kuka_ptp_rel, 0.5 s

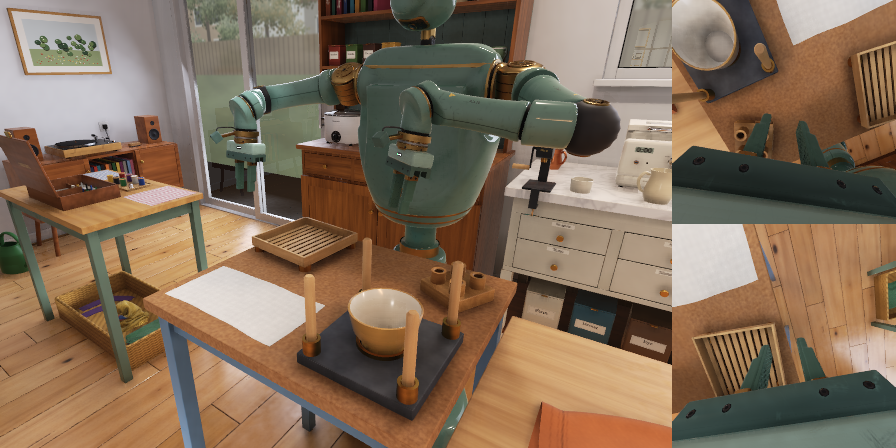R joints 56 76 -57 122 107 -103 78, 388 -362 1035, 13 -1 -99, -3 -100 0, 36. L joints 81 39 -81 127 109 -109 86, 377 110 1065, 15 -11 -98, -58 -81 0, 36. Torso joints 414. Base. Camera 1102 479 1334, -75 -55 -36, -59 81 -1

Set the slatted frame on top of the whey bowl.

R: PTP_REL {A1 -9.06, A2 2.88, A3 -2.87, A4 8.57, A5 -18.98, A6 12.95, A7 5.23}
L: PTP_REL {A1 2.72, A2 -19.82, A3 -8.60, A4 -11.20, A5 -0.27, A6 0.85, A7 21.71}
